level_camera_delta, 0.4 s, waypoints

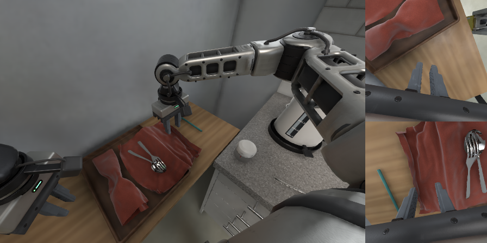R -35 358 331, 0 100 -1, -71 0 -71, 36. L -250 326 77, 0 100 0, 1 0 -100, 16. Base. Head -22 45. Camera 439, 0 71 71, 100 0 0

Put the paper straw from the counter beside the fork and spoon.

R527509565500500500488 L500500500500500500500 B500500500 E500500
